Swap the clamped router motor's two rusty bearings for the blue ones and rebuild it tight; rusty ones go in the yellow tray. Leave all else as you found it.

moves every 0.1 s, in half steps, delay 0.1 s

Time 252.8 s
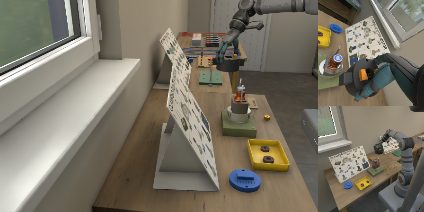C524 R566579539500600500419500441081t512487602i518584604m504585605e651530514

R539518400
R531524420
R517528453
R509530479
R502522496
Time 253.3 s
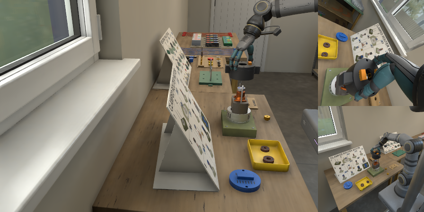C524 R574582519500600500419500441081t512487602i518584604m504585605e664527505

hold
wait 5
R498498501
hold
hold
hold
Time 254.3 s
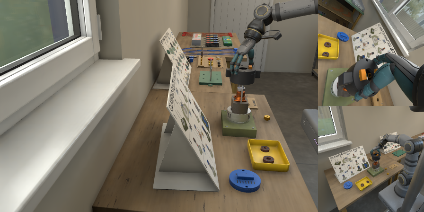C524 R574585518500600500419500441081t512487602i518584604m504585605e664527505

R500500503
R500504503
R500508503
R498510501
R498510501
hold
R500502500
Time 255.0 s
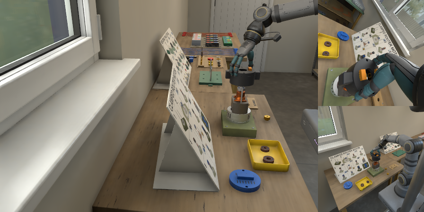C524 R574587519500600500419500441081t512487602i518584604m504584605e664527505

hold
hold
R500516500
R500532500
R498552501
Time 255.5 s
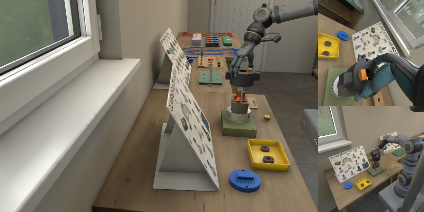C524 R574588518500600500419500441081t512487602i518584604m504585605e664527505

R500560503
R500560503
R501554502
R500542500
R500530500
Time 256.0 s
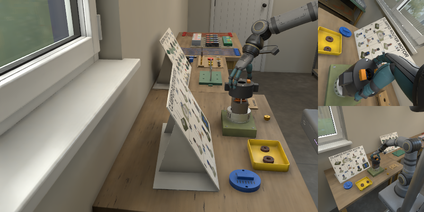C524 R574600518500600500419500441081t512487602i518584604m504584605e661527506

R498516501
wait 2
Rt499510502i500490501m500492500
Rt500503501i500497501m500497500
R500498500t500499500i500501500m500501500
R500494500i500501500m500501500
R500478500t500499500i500501500m500502500
